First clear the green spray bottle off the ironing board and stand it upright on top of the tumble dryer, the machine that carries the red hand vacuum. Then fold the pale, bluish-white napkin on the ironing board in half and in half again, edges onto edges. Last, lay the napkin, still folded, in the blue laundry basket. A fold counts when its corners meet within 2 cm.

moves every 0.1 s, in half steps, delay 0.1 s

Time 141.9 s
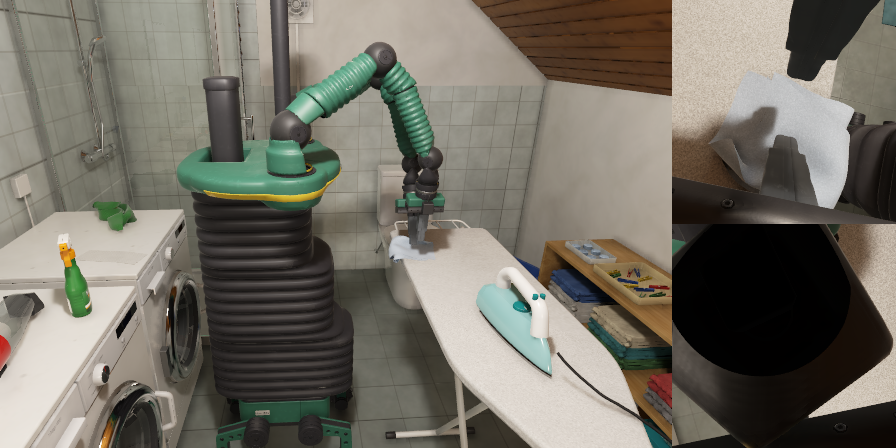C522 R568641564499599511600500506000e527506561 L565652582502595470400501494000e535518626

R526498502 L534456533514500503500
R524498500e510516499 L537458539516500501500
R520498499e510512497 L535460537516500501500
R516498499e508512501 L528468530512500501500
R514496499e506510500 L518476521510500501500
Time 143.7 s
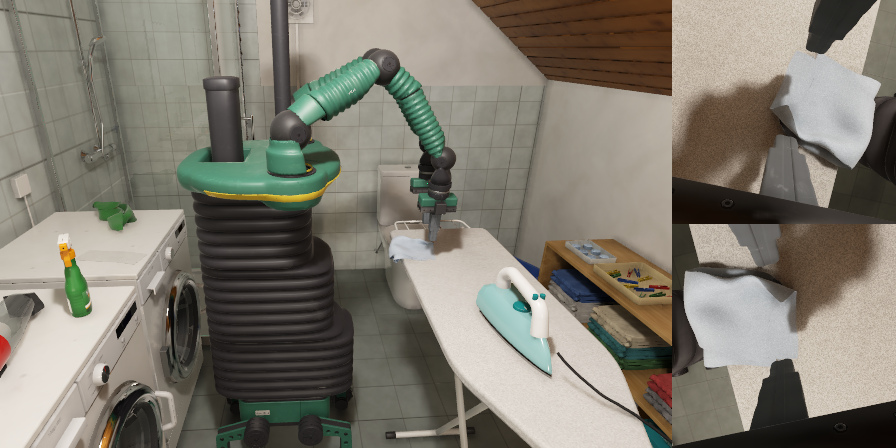C522 R577641565499599511600500506000e530511562 L577639593501599486400500493000e530510620

Re508498479
R498506504496500500500 L492494501
R495520514492500499500e504522522 L481492507
R492534521488500499500e503534538 L475492512
R492544525486500499500e501542546 L471490516
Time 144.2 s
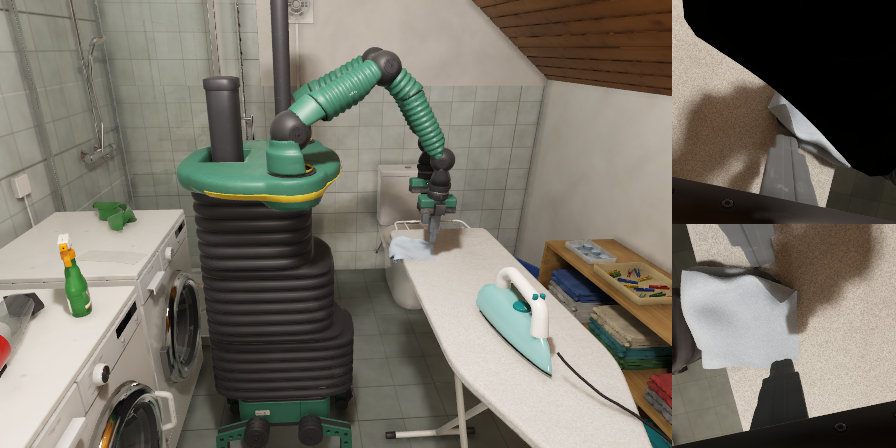C522 R577643566499600508600500506000e531512561 L576638593501599486400500493000e529509620

R492544521488500499500e503544536 L469490516
R495538512e509536517 L469490514
R498534502498500498500e512530503 L473492510
R498530500e512526499 L477492506
R498520500 L486494503
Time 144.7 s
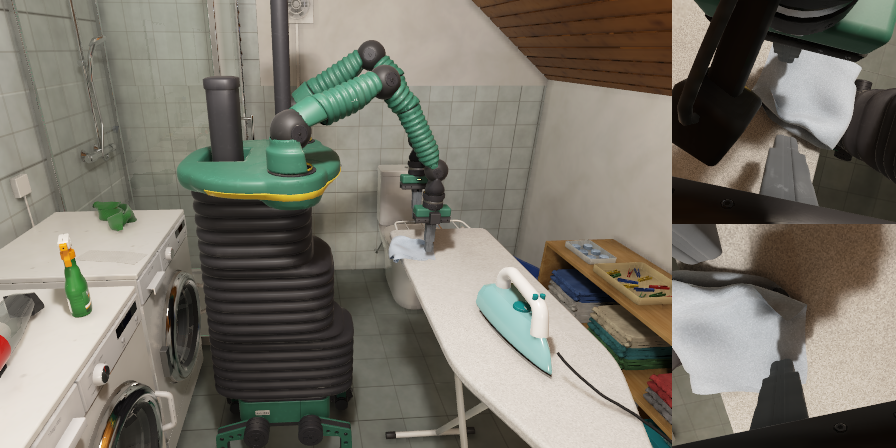C522 R576655570499600500600501506000e532521568 L568636597501599485400500493000e526504623

L494496502
hold
hold
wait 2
R498498498
R498500498
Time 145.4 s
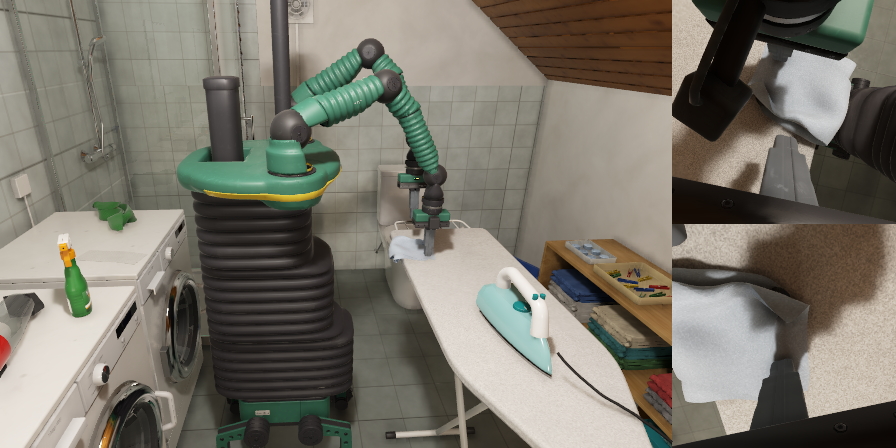C522 R576658570500600500600500506000e533523568 L567636598501599486400500493000e526503623

R498502500
hold
R498500500
hold
R496500500
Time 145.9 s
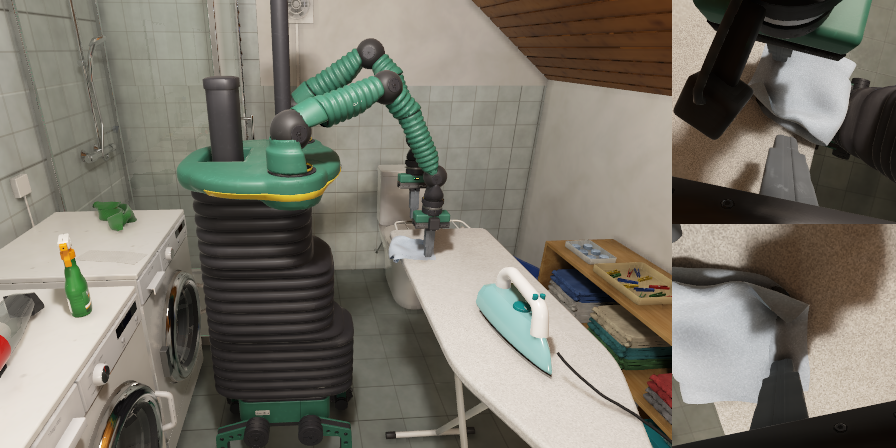C522 R576659570500600500600500506000e533524568 L567636598501599486400500493000e526503623

R494500500
R488500499
R484500499
R482500499
R482500499
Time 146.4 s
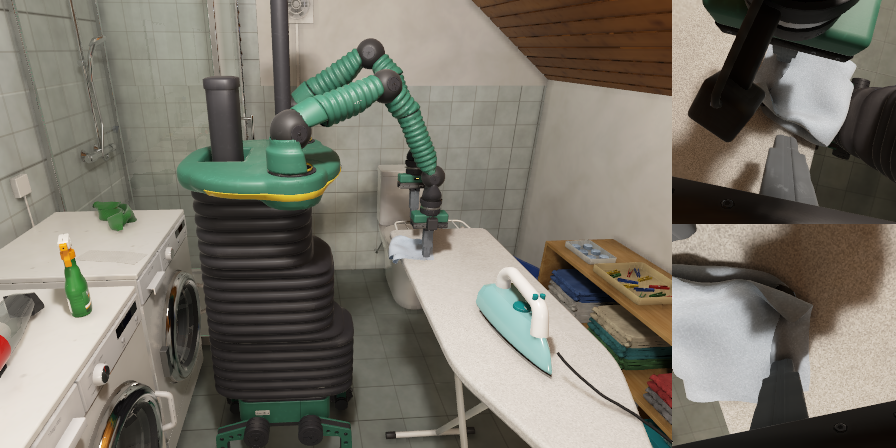C522 R574659570500600500600500506000e533523568 L567636598501599486400500493000e526503623

R480500499
R480500499
R482500499
R486500499
hold
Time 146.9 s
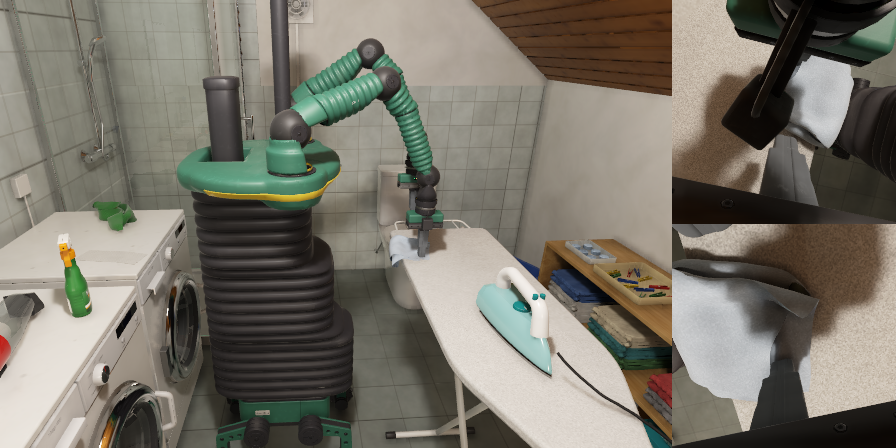C522 R570659570500600500600500506000e532522568 L567636598501599486400500493000e526503623

hold
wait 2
R496480500
R494462500
R486450495502500500500
R477448492504498500500
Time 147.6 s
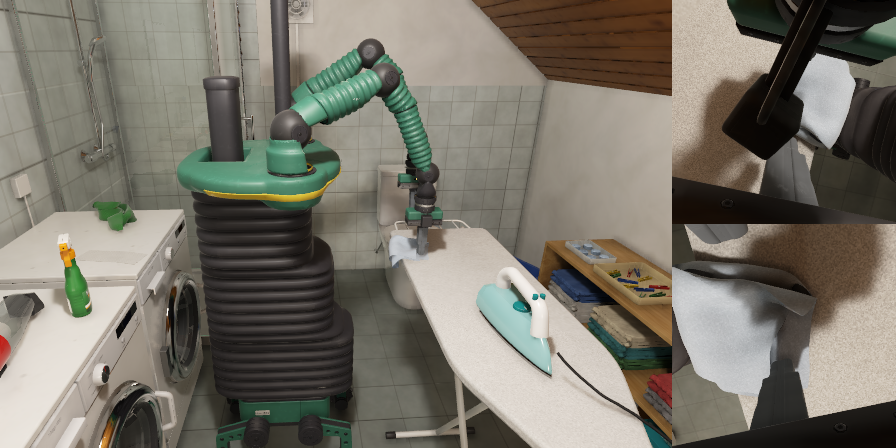C522 R569655570500600500600500506000e531518568 L567636598500599486400500493000e526503623

R469448492506500500500e479452488
R463452489508500503500e477456492
R467460489506500502500
R477470492504500502500
R486484497
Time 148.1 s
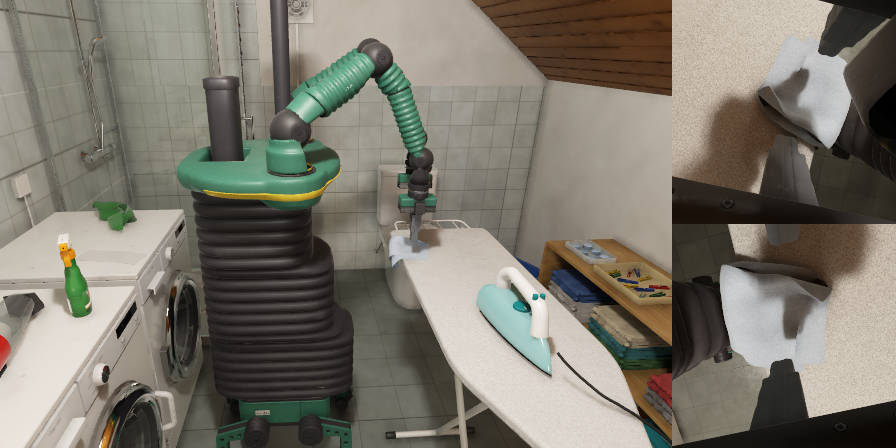C522 R562643568500600506600500507000e525505565 L567636598501599486400500493000e526503623

hold
R498498500500500500500
hold
hold
hold
Re507500484
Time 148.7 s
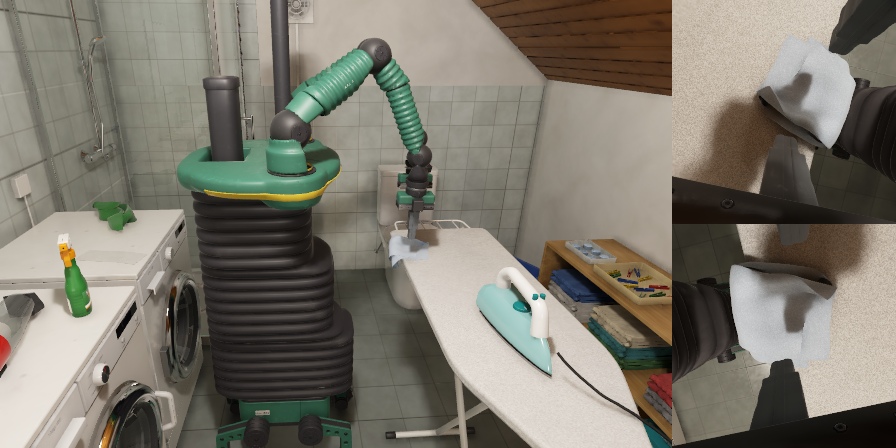C522 R560641567499600506600501507000e524503564 L567636598501599486400500493000e526503623

Re512498473
Re512498471
R498502500
R496514506498500500500
R493528514494500500500
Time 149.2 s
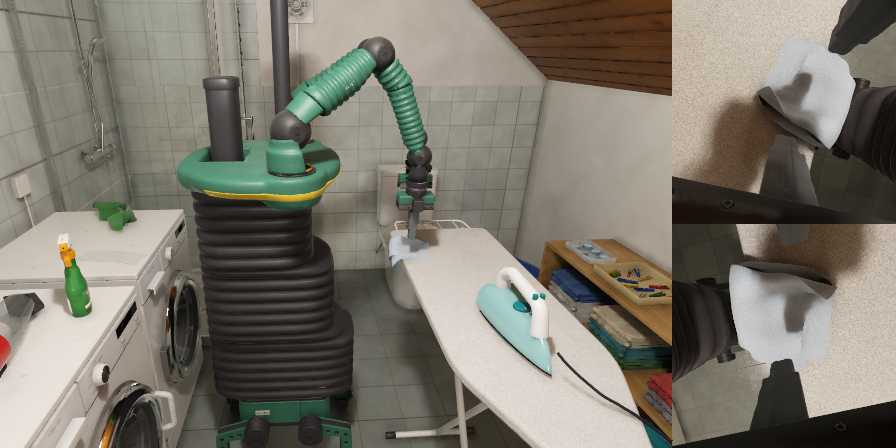C522 R560641567499600506600501507000e526503559 L567636598501599486400500493000e526503623

R495538520492500499500
R495542518492500497500
R495540512494500498500
R496534506496500500500e513532511
R498528502e516526499
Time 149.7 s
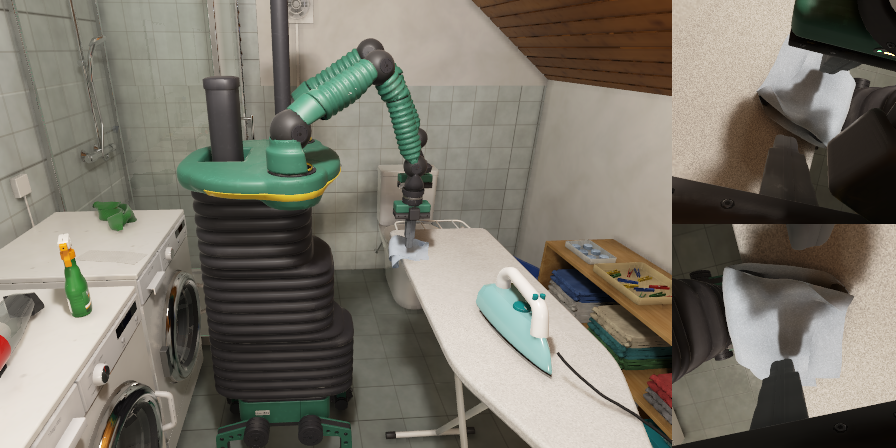C522 R559652571499600500600501507000e527512568 L567636598501599486400500493000e526503623

R498520498e512520501
R498510498e504512504
hold
hold
hold
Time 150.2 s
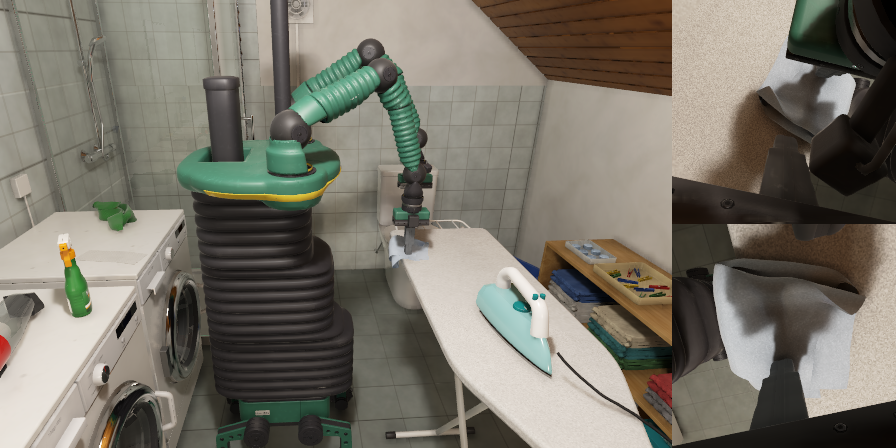C522 R559657572499600500600501507000e529516569 L567636598501599486400500493000e526503623

hold
hold
R498500500
hold
R498500500
hold
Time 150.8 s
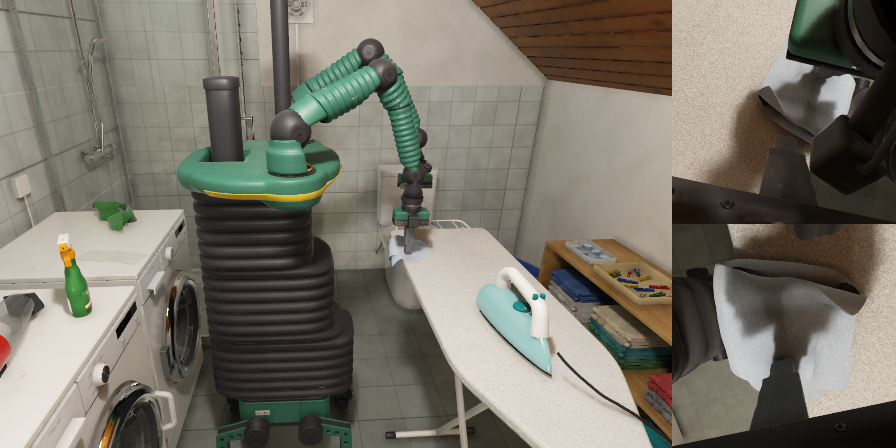C522 R559657572499600500600501507000e529516569 L567636598501599486400500493000e526503623

R498500498
hold
R500500500
R506500500
R510500501
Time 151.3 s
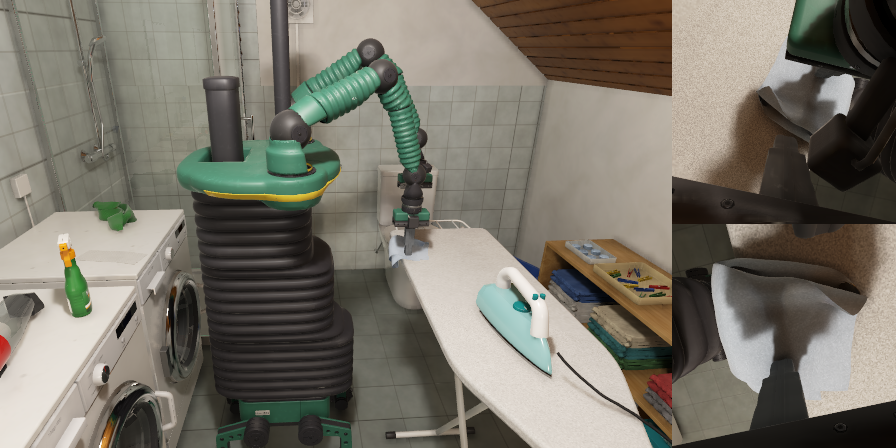C522 R560658572499600500600501507000e530517569 L567636598501599486400500493000e526503623

R510498501
R512498501
R512500501
R512500501
R512500499
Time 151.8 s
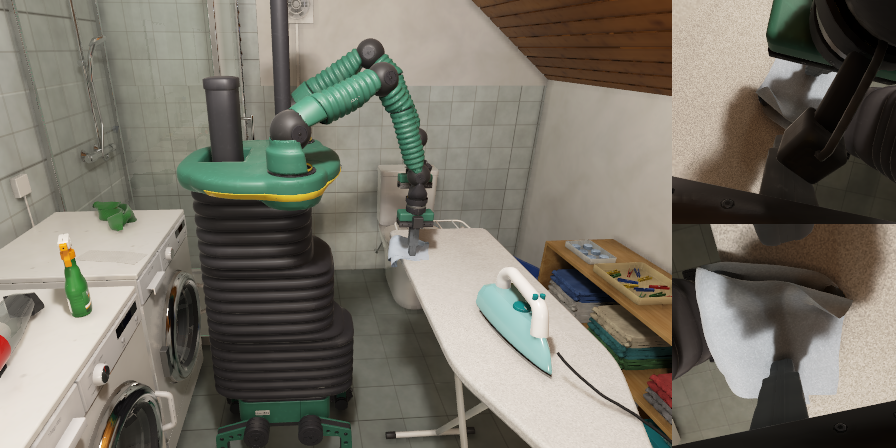C522 R564658572499600500600501507000e530519569 L567636598501599486400500493000e526503623

R512500499
R514500499
R514500501
R514500501
R514500501
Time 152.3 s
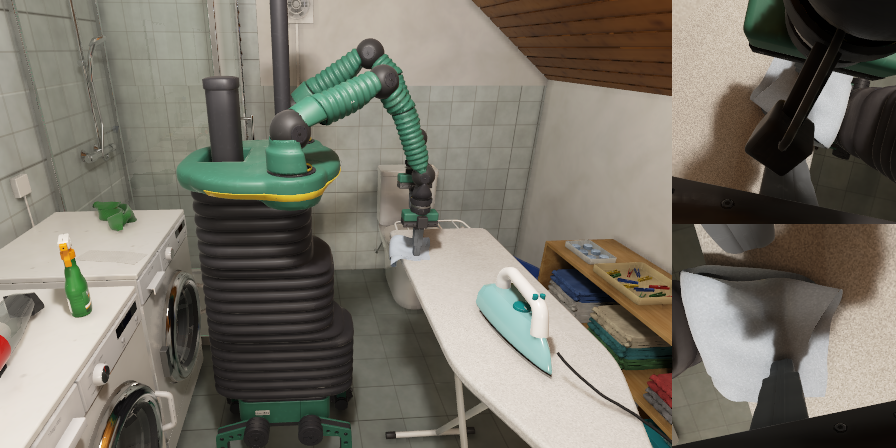C522 R567658572499600500600501507000e531520569 L567636598501599486400500493000e526503623

R514500501
R512500501
hold
R502500498
hold
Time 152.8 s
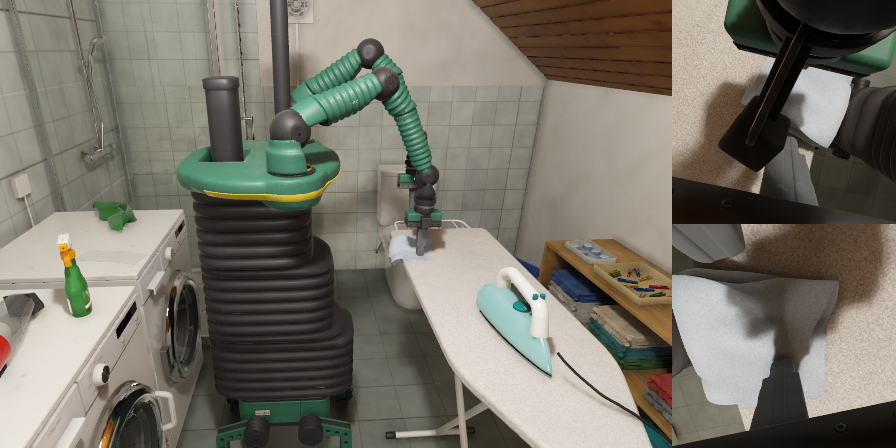C522 R569658572499600500600501507000e531522570 L567636598501599486400500493000e526503623

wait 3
R500480498500500498500
R500464496
R495452490502500498500
R487446481506500498500e483456489
R482446473508500501500e483456487
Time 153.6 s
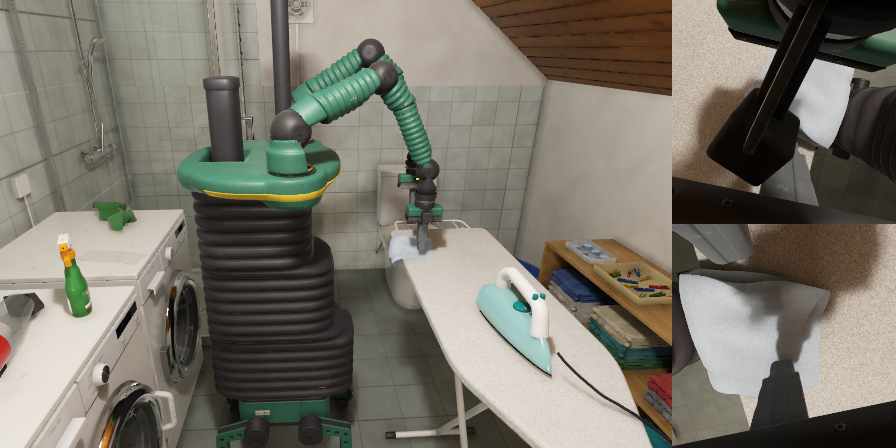C522 R570652571500600500600500507000e529516568 L567636598500599486400499493000e526503623

R482452471508500501500e485462483
R486462473506500500500
R490472479504500500500
R493484489
hold
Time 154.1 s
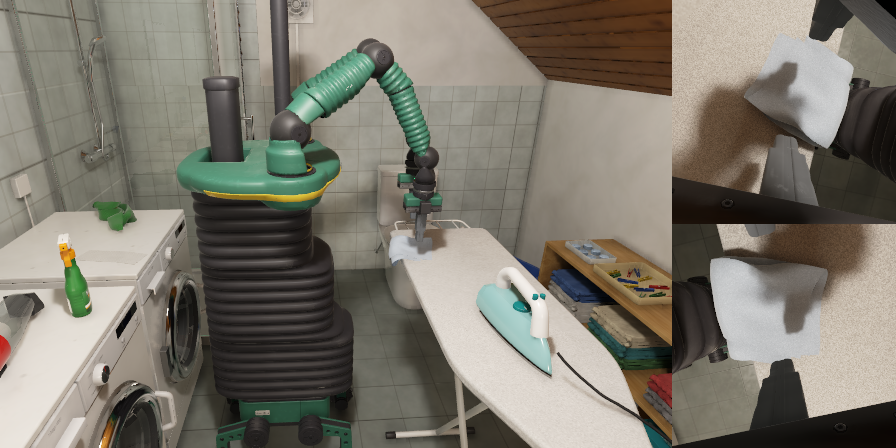C522 R566641565501600507600499507000e526506563 L567636598501599486400500493000e526503623

R498498500500500502500
R498498500
hold
hold
hold
R502508498498498500513
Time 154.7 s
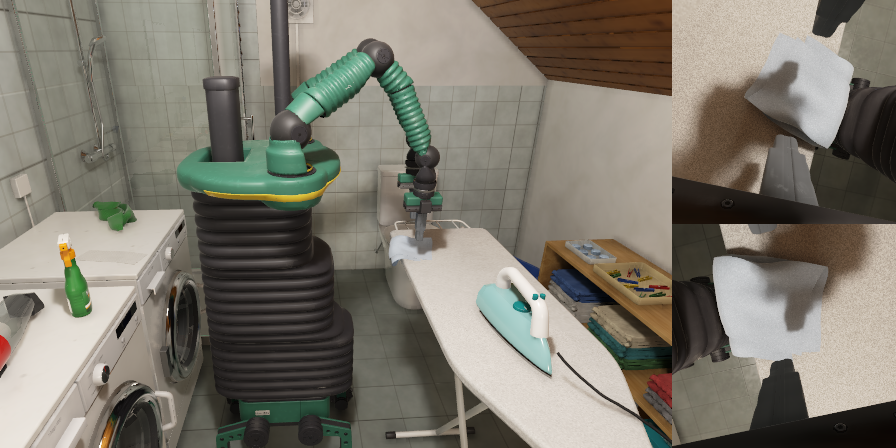C522 R566641564500600507600500507000e525505563 L567636598501599486400500493000e526503623

R506518494496498500527
R510522495496496498500
R510522495496496498525
R510520495494496500500
R508520495494498500512
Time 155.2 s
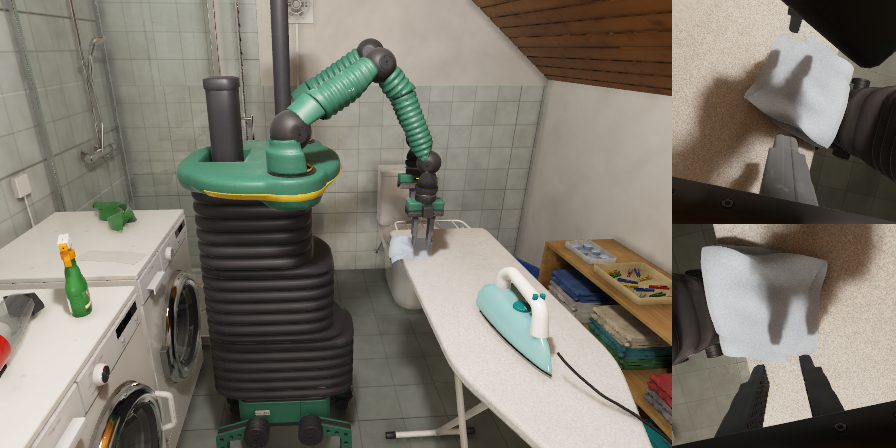C522 R568646563500600504600500509040e528510565 L567636598501599486400500493000e526503623

R506522494496498498500
R506524496498496498500
R504526496498498500500
R502526498498500500500
R500526500
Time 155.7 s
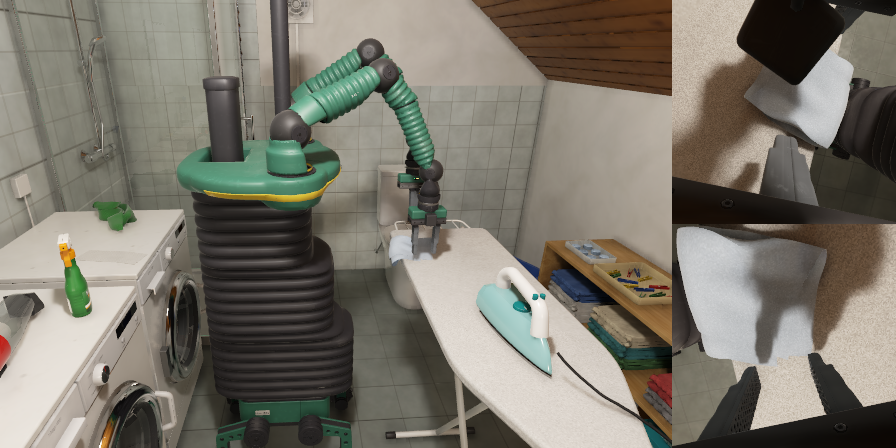C522 R570654562500600500599500512052e531518568 L567636598501599486400500493000e526503623

R498524500
R496512500
R498502500
hold
hold
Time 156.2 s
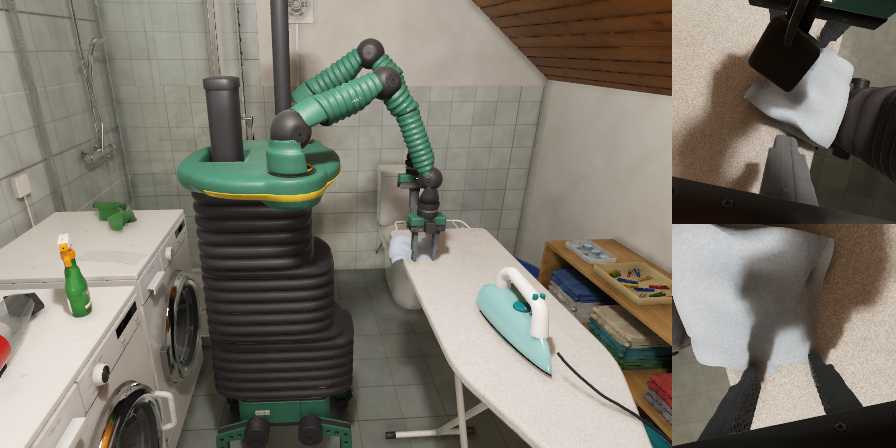C522 R571658562500600500599500512052e532521568 L567636598501599486400500493000e526503623

hold
R498498498
R498500498
R498502500
R498502500
R498502500
R498504500
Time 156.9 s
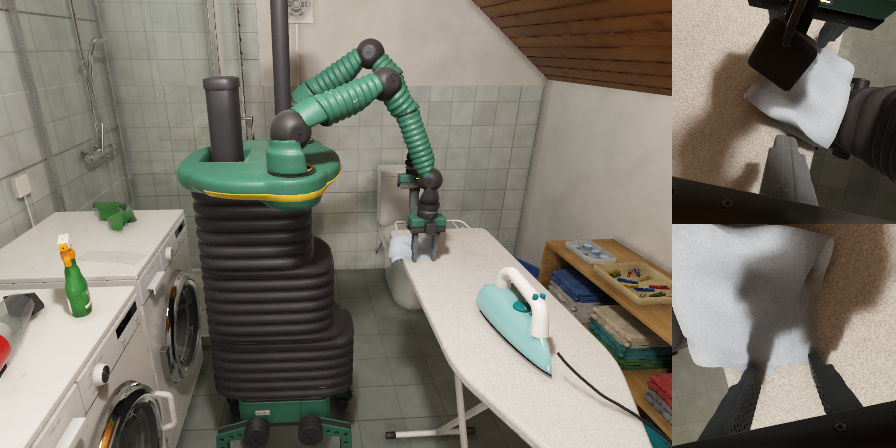C522 R571659562500600500599500512052e533522568 L567636598501599486400500493000e526503623

hold
R498502500500500500490
R498502500500500500490
R500502500500500500492
hold
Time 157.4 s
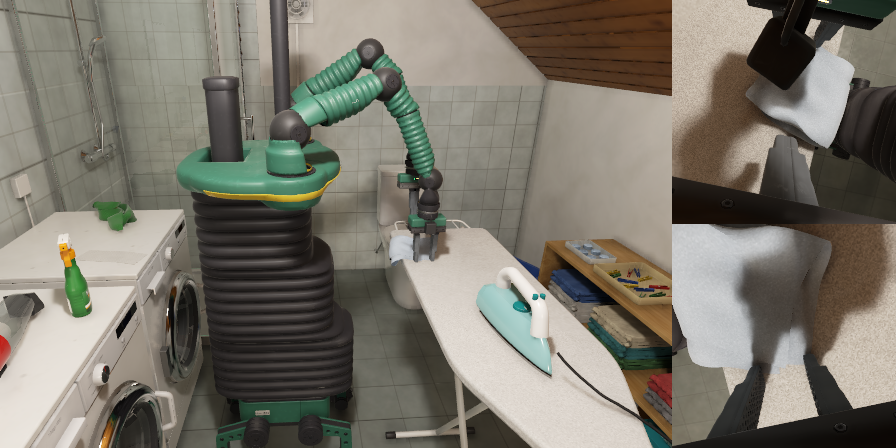C522 R571659562501600500599499512036e533522568 L567636598501599486400500493000e526503623

R500504498500500500493
hold
R500502498500500500493
hold
R500504500498500500492
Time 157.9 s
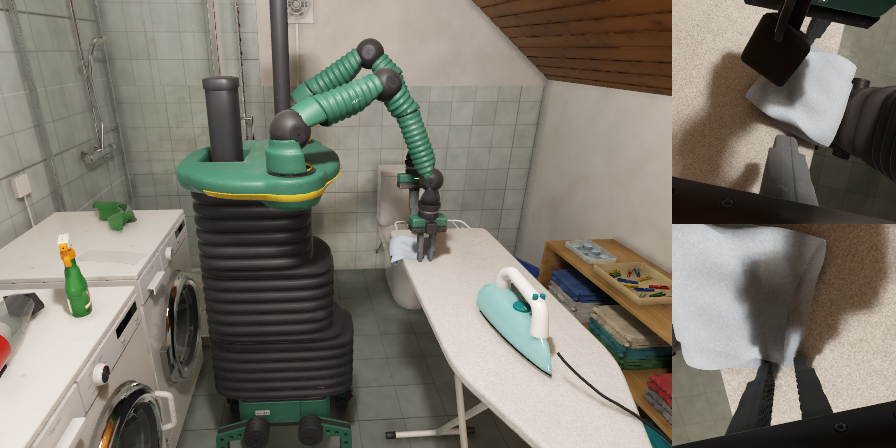C522 R572659562501600501599499512023e533522567 L567636598501599486400500493000e526503623

hold
R500502500
hold
hold
hold
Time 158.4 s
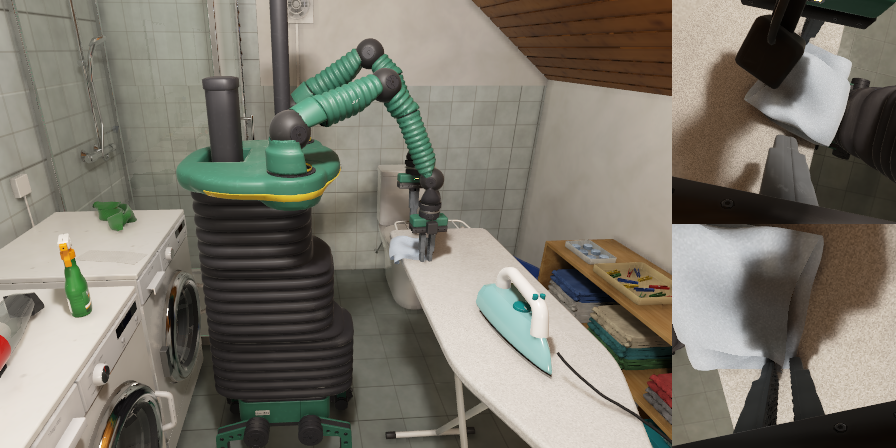C522 R572659562501600500599499512015e533523568 L567636598501599486400500493000e526503623

R498482500500500502503
R498466500502500502497
R490456499502502502495
R480450501504504500495
R471448506506504500500
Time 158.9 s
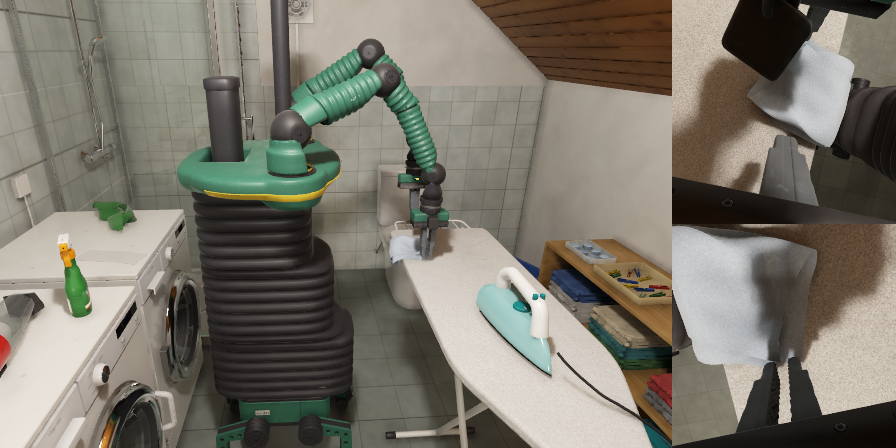C522 R572653562500600501599500511013e531518568 L567636598500599486400499493000e526503623

R467450506508506501495
R471458506508506503500
R478468502506504502500
R488482501
hold
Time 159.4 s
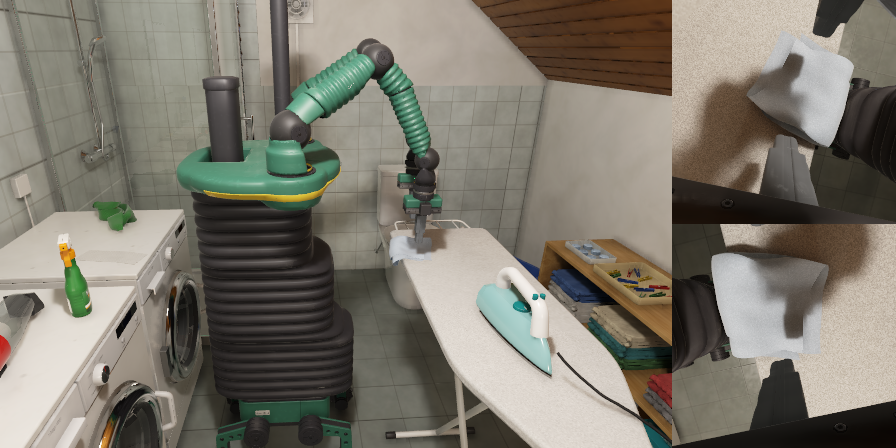C522 R565641564500600507600500506000e525506564 L567636598501599486400500493000e526503623

R498496500
hold
R498500500 L498500498
R500512496496500500500 L499508482494500500500
R503524492492500499500e509524515 L503518464486500499500
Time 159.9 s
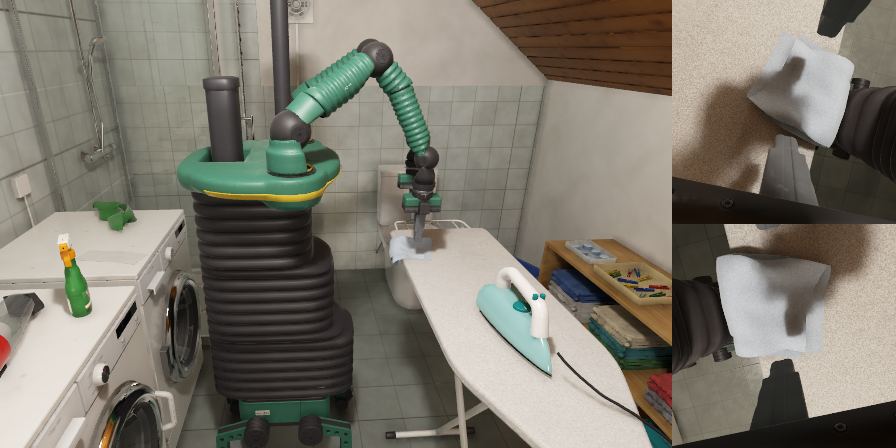C522 R565642564499600507600500506000e525506564 L567636597501599485400500493000e526503623

R503532492490500499500e513528511 L508530446480500499500
R502534494490500499500e516530507 L511538435476500498500
R500534494e515532509 L508540442478500498500
R500532496496500498500e513530509 L505538456484498497500
R498528498 L502538470490498497500
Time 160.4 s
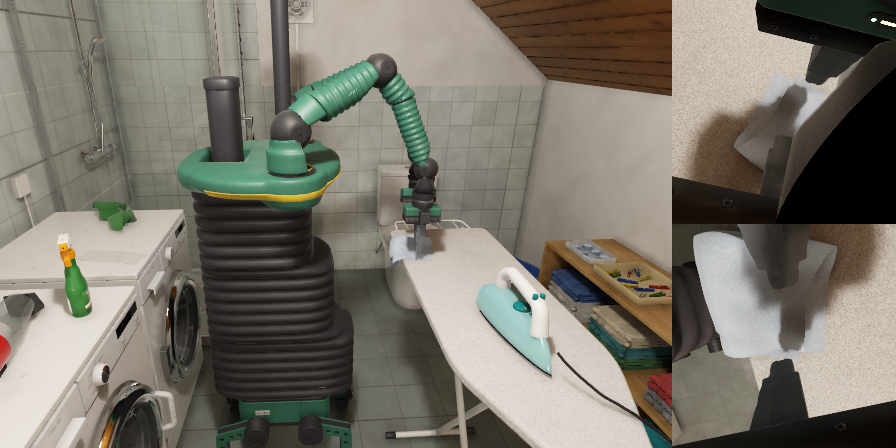C522 R566651562499600500600501506000e528513567 L569646583501595468400499494000e533514629

R496528498498500500500 L497538482
R498524500 L499536490
R498520500 L499530492
R498512500 L498516496
hold
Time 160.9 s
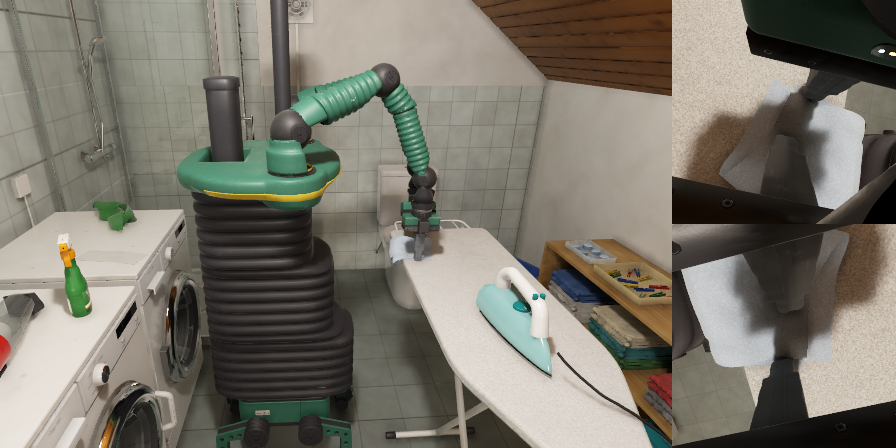C522 R566658562499600498600501507000e531519568 L569656579502594466400499493000e537524629

hold
hold
hold
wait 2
L498498500
L498500500
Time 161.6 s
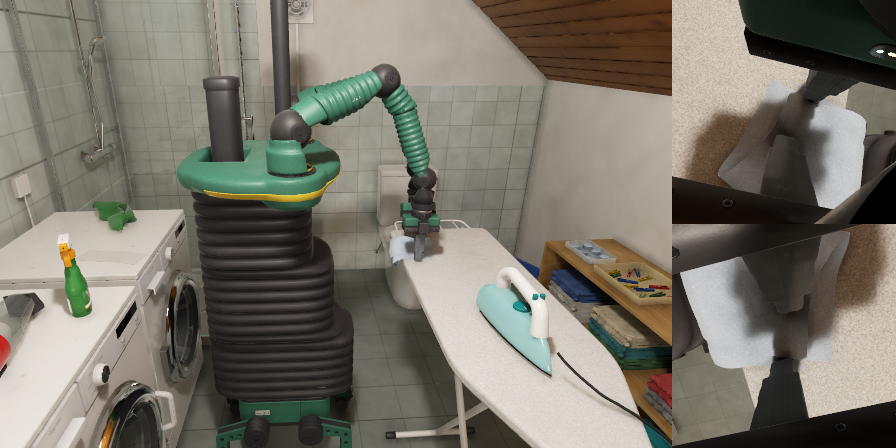C522 R566659562499600498600501507000e531520568 L569656579502594466400500493000e537524629

R498500500 L498500498
L498500498
R498502498 L498500498
hold
R498500500 L500500500
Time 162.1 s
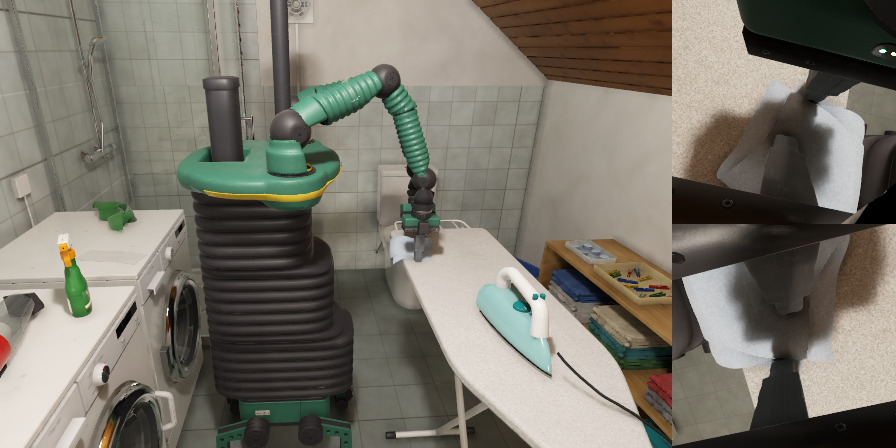C522 R566659562500600498600501507000e532520568 L569657579502594466400500493000e538525629

L500502500
R504500500 L498502498
R508500501
R510500499 L498500498
R512500499
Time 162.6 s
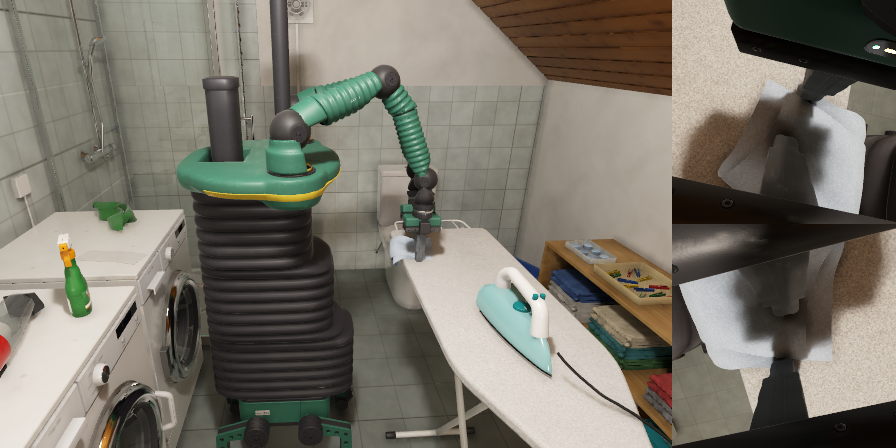C522 R567659562499600498600501507000e532521568 L569658579502594466400500493000e538526628

R514500499
R514500501
R514500501
R512500499
R506500498
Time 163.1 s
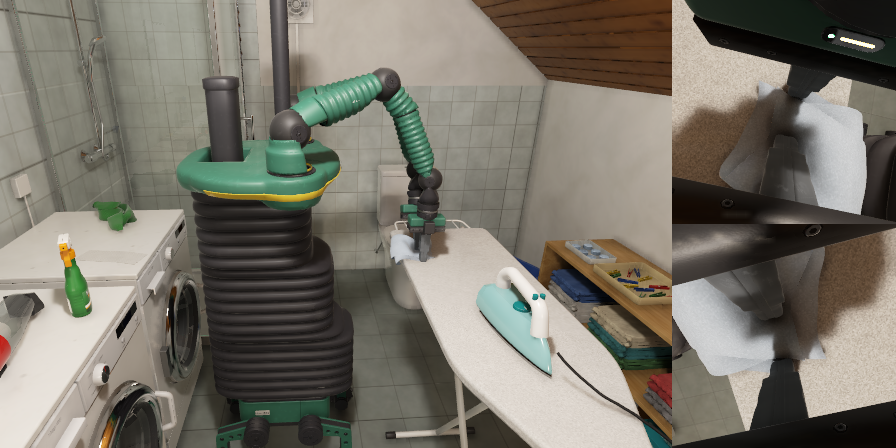C522 R570659562499600498600501506000e532522569 L569658579502594466400500493000e538526628

hold
hold
R500498500 L498498498
R500486500500500498500 L498480500500502500500
R500472500 L500460504502502500500
R494460502502500498500 L504448520506500500500
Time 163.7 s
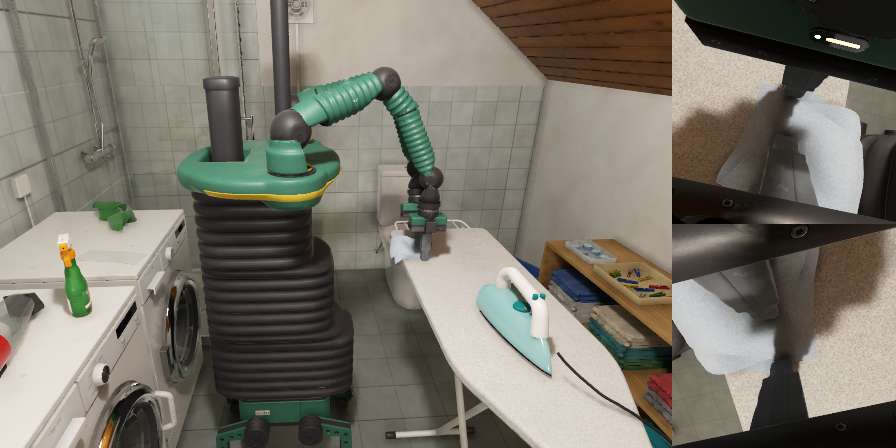C522 R571657562500600498600500506000e532522569 L569655579502594466400500494000e537525628

R486456505 L507446539510500501500
R481456507504500500500 L512450551514502501500
R481458511506500500500 L516456559518502501500
R481462513508500501500 L517458561518500501500
R479464510508500501500 L516458557516500501500
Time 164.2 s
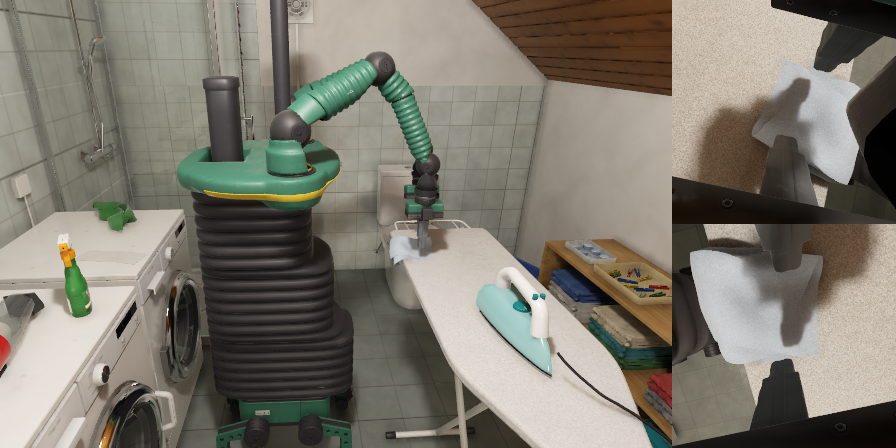C522 R567646565501600503600499507000e527510567 L574641593501598478400500494000e531511627

R481470509506500502500 L513464547514500501500
R485476507506500502500 L507474535512500501500
R490486503 L505486518
L502494506
hold
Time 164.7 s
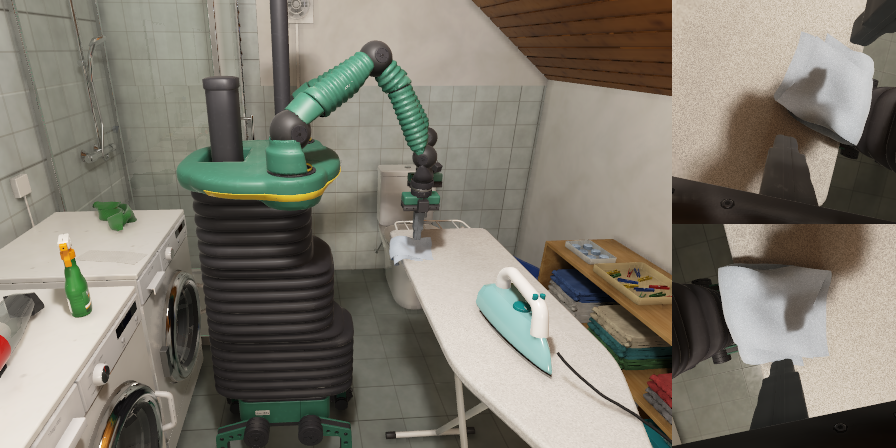C522 R564641566500600507600500506000e525505564 L576636601501599486400500494000e529507625

hold
R504504498496498500510 L494496504
R508508497494496498500e505516508 L492494505
R504506496496496498500e508508497 L496494504
Re509502485 L498496502
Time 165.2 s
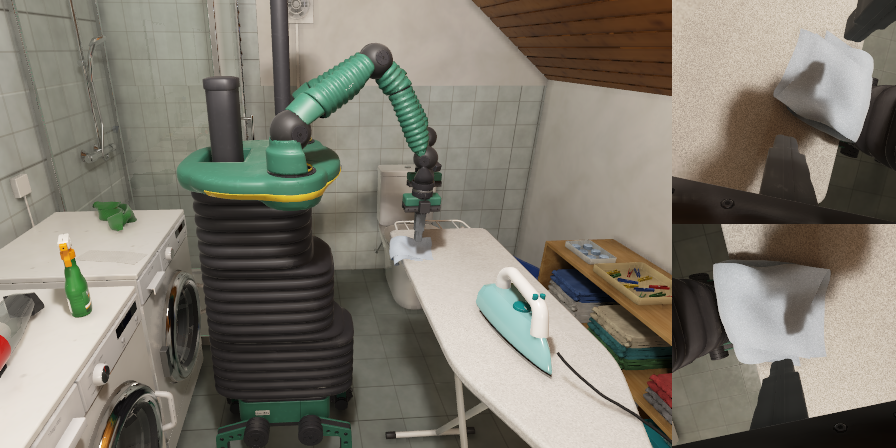C522 R566642566500600505600499508000e525507566 L575636602501599486400500494000e528506626

R500500498498500500517e509502485
R504504496496498500500e506510502 L496496504498500500500
R508510497494494500509 L493492508
R508514495492494499500 L491492511
R508512495492496497500 L493494510
